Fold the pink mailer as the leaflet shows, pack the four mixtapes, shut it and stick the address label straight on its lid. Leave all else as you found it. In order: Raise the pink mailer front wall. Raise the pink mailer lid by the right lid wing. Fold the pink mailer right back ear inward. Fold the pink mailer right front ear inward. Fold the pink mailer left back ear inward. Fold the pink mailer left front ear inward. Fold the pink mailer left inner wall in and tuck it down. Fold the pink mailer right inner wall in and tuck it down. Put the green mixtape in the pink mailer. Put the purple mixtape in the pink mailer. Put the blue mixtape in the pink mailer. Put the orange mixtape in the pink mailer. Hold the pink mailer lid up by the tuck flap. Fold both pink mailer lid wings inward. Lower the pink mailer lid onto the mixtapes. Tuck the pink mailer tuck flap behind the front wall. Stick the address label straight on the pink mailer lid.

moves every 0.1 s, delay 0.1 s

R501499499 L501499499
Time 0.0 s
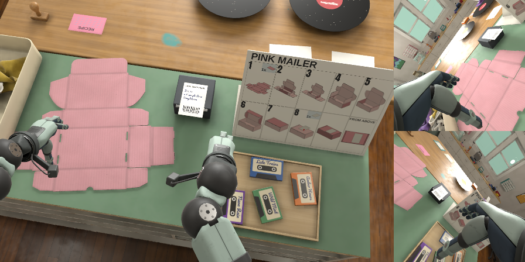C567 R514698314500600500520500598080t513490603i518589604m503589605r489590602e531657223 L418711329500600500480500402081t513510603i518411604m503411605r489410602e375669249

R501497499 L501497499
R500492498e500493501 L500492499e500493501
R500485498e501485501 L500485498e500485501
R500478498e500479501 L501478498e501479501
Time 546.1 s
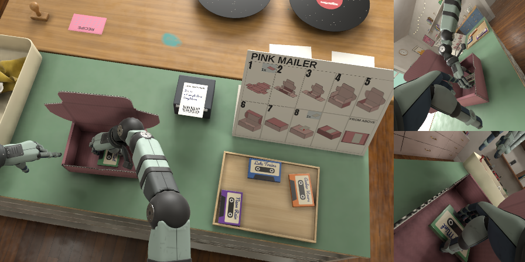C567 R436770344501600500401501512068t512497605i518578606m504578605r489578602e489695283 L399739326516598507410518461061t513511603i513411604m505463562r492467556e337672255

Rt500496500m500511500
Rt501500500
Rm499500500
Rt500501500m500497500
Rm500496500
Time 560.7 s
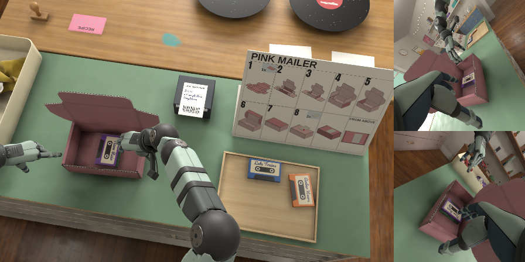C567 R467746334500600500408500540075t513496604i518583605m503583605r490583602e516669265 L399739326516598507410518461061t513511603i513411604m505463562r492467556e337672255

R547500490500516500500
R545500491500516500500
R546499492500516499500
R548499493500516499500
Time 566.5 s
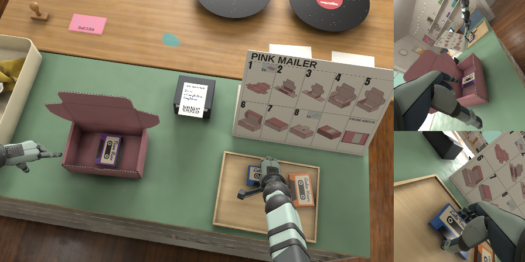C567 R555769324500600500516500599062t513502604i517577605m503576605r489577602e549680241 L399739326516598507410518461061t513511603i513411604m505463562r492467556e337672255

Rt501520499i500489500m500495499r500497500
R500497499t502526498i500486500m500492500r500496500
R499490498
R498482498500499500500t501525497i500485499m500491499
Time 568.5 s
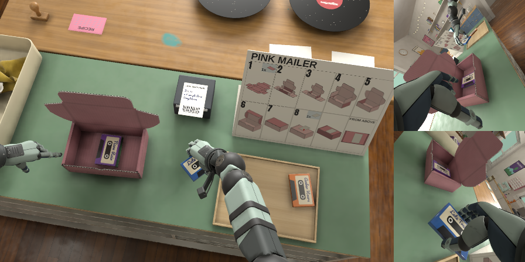C567 R503748329500600499434501575058t513504604i518575605m503575605r490575602e534667250 L399739327516598507410518461061t513511603i513411604m505463562r492467556e337672255

R462497504500483500500
R463497504500483500500
R462496504500482501500
R461496505500482501500
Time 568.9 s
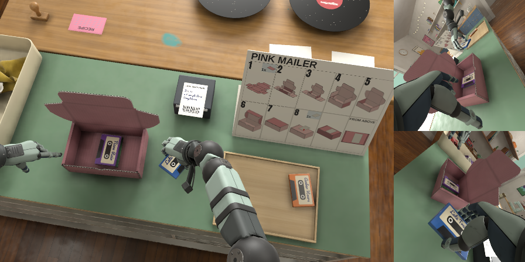C567 R486747331500600499417501555058t513504604i518575605m503575605r490575602e526667258 L399739326516598507410518461061t513511603i513411604m505463562r492467556e337672255

R462496505500483500500
R460496506501483500500
R459497506501484501500
R458499507500486500500
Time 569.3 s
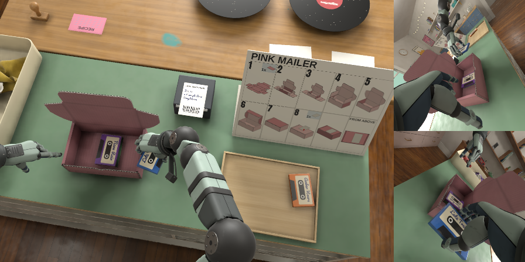C567 R469746334500600500405500533058t513504604i518575605m503575605r490575602e516670266 L399739326516598507410518461061t513511603i513411604m505463562r492467556e337672255

R454501510500489500500
R450503511500492500500
R449504512500493500500
R454506511501493501500
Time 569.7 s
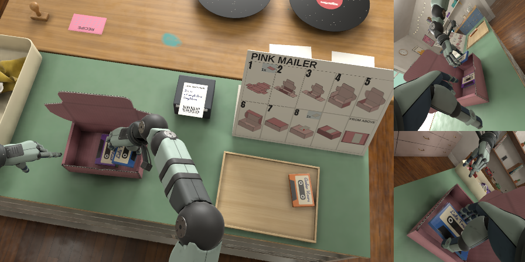C567 R448747340501600499402501519058t513504604i518575605m503575605r490575602e501676275 L399739327516598507410518461061t513511603i513411604m505463562r492467556e337672255

R466508509501493501500
R478515507500495500500
R487526505
R494530503
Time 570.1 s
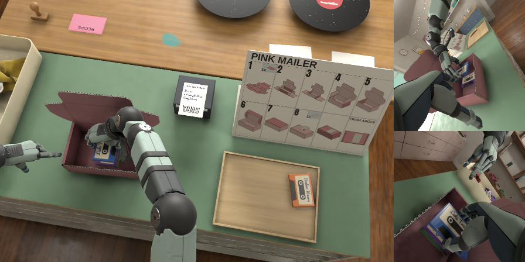C567 R437754343501600499401501512058t513504604i518575605m503575605r490575602e492686280 L399739326516598508410518461061t513511603i513411604m505463562r492467556e337672255

R499526501
R500519500
R501511500t501526497i499486500m501493500r499496500
R501506499
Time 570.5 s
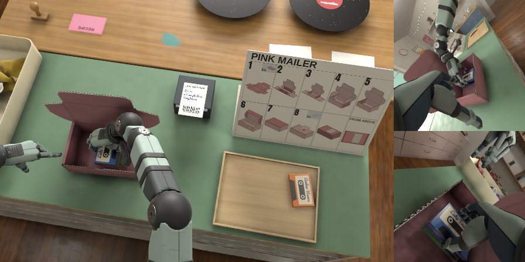C567 R436763344501600499401501512058t513504604i518575605m503575605r490575602e490691282 L399739326516598507410518461061t513511603i513411604m505463562r492467556e337672255

hold
hold
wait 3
R502499499
hold
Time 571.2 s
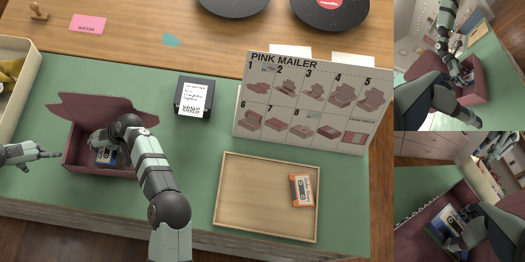C567 R436764344501600499401501512058t513504604i517575605m504575605r489575602e490692282 L399739326517598507410518461061t513511603i513411604m505463562r492467556e337672255

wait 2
Rt500524498i500489500r501496500
Rt500511501i500501499m501500499r501499500
Rt499490500i500519494m500510498r501506500
Rt499474492i500530487m500526491r500523494
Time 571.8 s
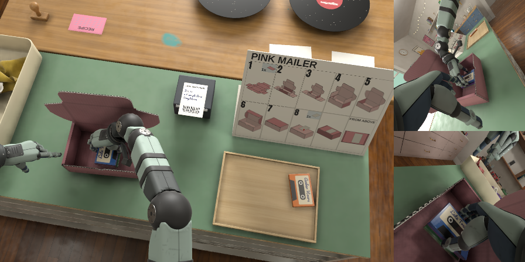C567 R436764344501600499401501512063t513503605i517580604m504578605r490577602e490692282 L399739326516598507410518461061t513511603i513411604m505463562r492467556e337672255

Rt500467485i500527488m499529489r500532487
Rt499476486i500515492r500525488
Rt500487490i500509495
Rt500493494m500506496r500506496
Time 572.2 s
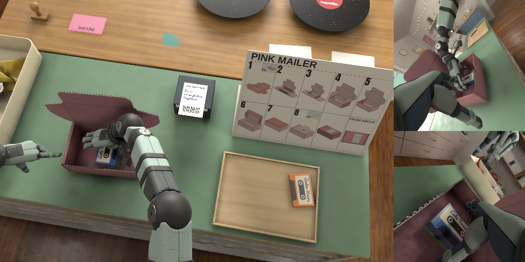C567 R436764344501600499401501512080t512472592i517607592m503606594r490607590e490692282 L399739326516598507410518461061t513511603i513411604m505463562r492467556e337672255

hold
Ri500501499
R501496498t500504504i500494504m500495504r500496503
R500489497i500492505r500494504
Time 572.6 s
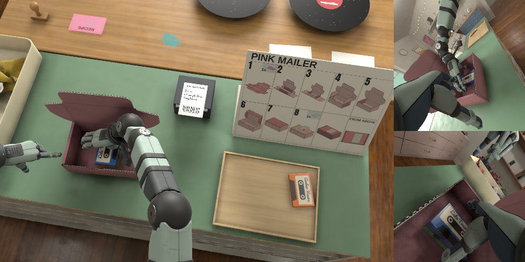C567 R436764344501600499401501512080t513470590i517609591m503609592r489610589e490691282 L399739327516598507410518461061t513511603i513411604m505463562r492467556e337672255

R501480495t500504504m500495504r500495504
R502472492t500503502m500497502r500496503
R508469490i500499501
R516472489500502500500t500502501
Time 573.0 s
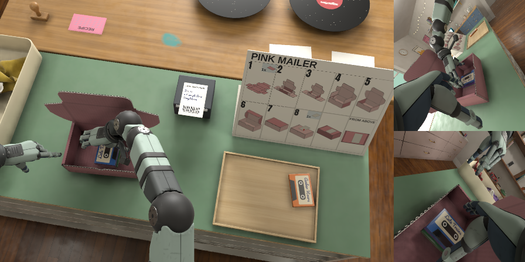C567 R437753342501600500401501512080t513474594i517602595m503604597r490604593e493683279 L399739326517598507410518461061t513511603i513411604m505463562r492467556e337672255

R525479488500505500500t500501500i500501500e525480489
R532487488500508500500t500506503i500496502m500496501e530482487
R538493488500510500500t500501501i501500500m500499500e530484485
R543496488500512500500t500502501i500498501m500499500
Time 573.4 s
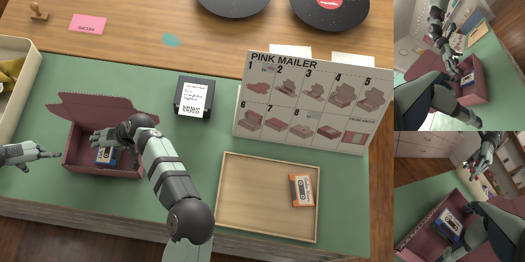C567 R450747337501600500403501523080t513478596i517601597m503601597r490603594e505674273 L399739326517598507410518461061t513511603i513411604m505463562r492467556e337672255

R545497488500512500500t500508504i500495502m500498501
R546498488500512500500t501515507i500490504m500495502
R546499489500512500500
R545501490500511500500t500491495i500506497m500504499
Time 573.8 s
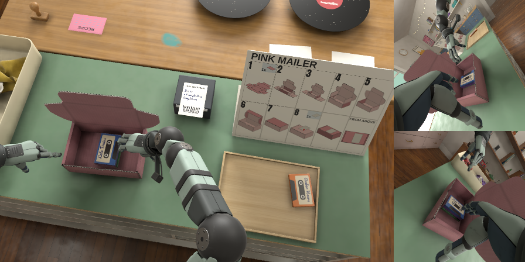C567 R469747333500600500408500540080t513489602i518593600m503598599r490603594e518669264 L399739326516598507410518461061t513511603i513411604m505463562r492467556e337672255

R546500491499511500500t499487493
R547499490499512500500t499488494
R549498490500512500500t500496498i500503499
R550498490500512500500
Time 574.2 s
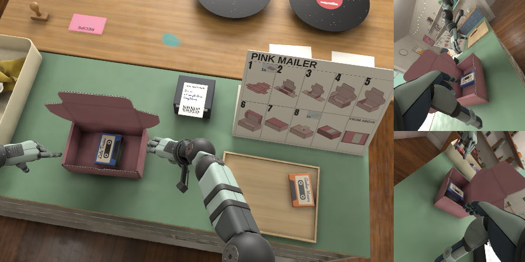C567 R489747329500600500417500555080t513477596i518602596m503603597r490603594e529667255 L399739327516598507410518461061t513511603i513411604m505463562r492467556e337672255

R552499490500512500500
R551501490500512499500
R553502489500512499500e522506479
R555502489500512500500
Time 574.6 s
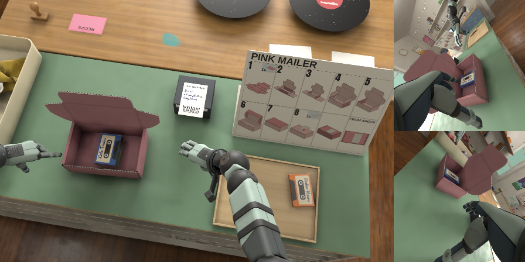C567 R511747325500600500428500569080t513476596i518602596m503603597r490603594e539668245 L399739326516598507410518461061t513511603i513411604m505463562r492467556e337672255

R556502489500512500500
R556502489500512499500
R555502489500512499500
R553502489500512500500
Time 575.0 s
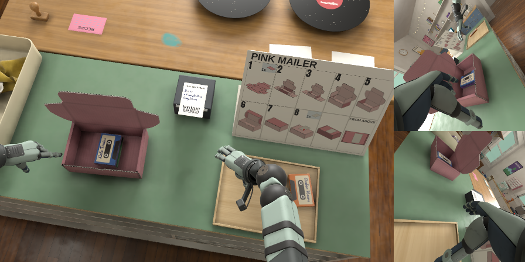C567 R536748320500600500441500581080t513476596i518602596m503603597r490603594e546671236 L399739326516598507410518461061t513511603i513411604m505463562r492467556e337672255

R550503490500512500500
R547504491500512500500
R545505491500512499500
R543505493499512499500
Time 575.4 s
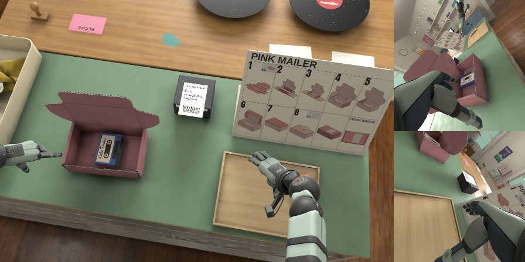C567 R556750317500600500457500590080t513476596i518602596m503603597r490603594e551675232 L399739326516598507410518461061t513511603i513411604m505463562r492467556e337672255

R540505494500512500500
R537506494500512500500
R532505494500512499500
R528505495500512499500
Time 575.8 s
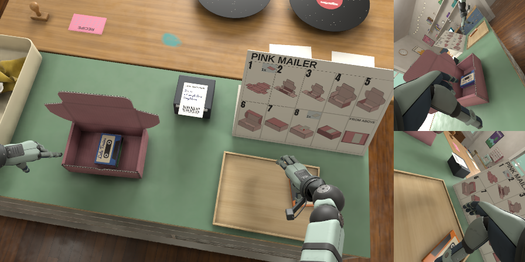C567 R573753314500600499473500596080t513476596i518602596m503603597r490603594e553679231 L399739326516598507410518461061t513511603i513411604m505463562r492467556e337672255

R523505496500512500500e505510500
R518505497500512500500e504509499
R513505498500511499500
R507506498500510499500
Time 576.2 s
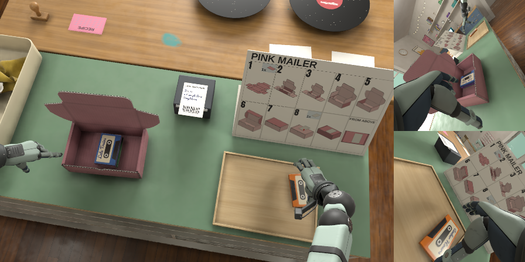C567 R581756314500600499490501600080t513476596i518602596m503603597r490603594e555682230 L399739326516598507410518461061t513511603i513411604m505463562r492467556e337673255

R503509498500508500500
R500512498
R499513499
R499512499
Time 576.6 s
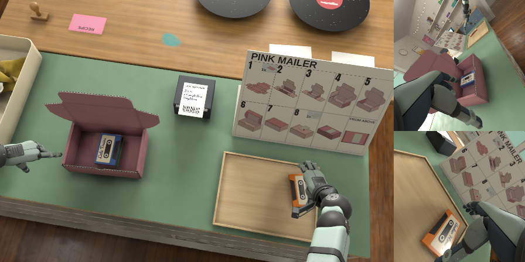C567 R582761313499600499497501600080t513476596i518602596m503603597r490603594e555684230 L399739326516598508410518461061t513511603i513411604m505463562r492467556e337672255

R500508498
R499503498
hold
hold
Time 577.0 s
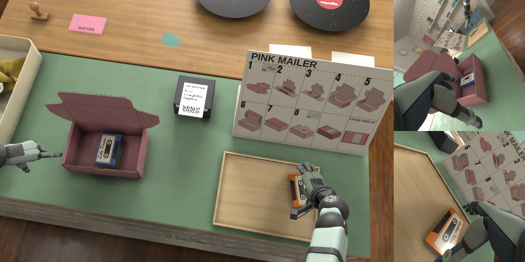C567 R582763313500600499497501600080t513476596i518602596m503603597r490603594e556685231 L399739326516598507410518461061t513511603i513411604m505463562r492467556e337672255

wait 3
R498498499
R497498499
hold
hold
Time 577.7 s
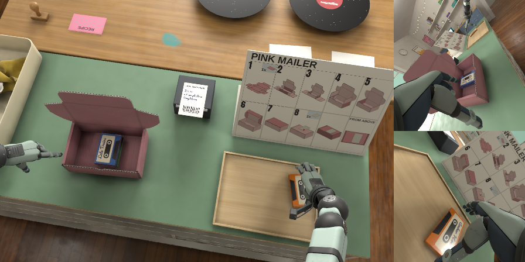C567 R582763313500600499497501600080t513476596i518602596m503603597r490603594e556685230 L399739326516598507410518461061t513511603i513411604m505463562r492467556e337672255

R499499499
R499500499
R499505500
R500511500
R500513499
R500510499
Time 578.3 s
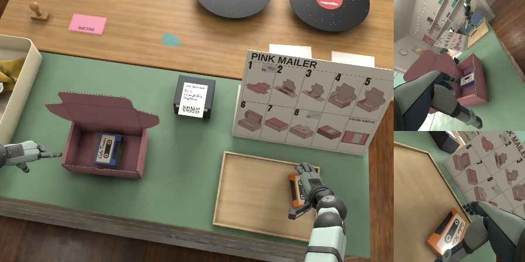C567 R582767313500600499497501600080t513476596i518602596m503603597r490603594e556687232 L399739326516598507410518461061t513511603i513411604m505463562r492467556e337672255

R499508499
R499507499
hold
hold
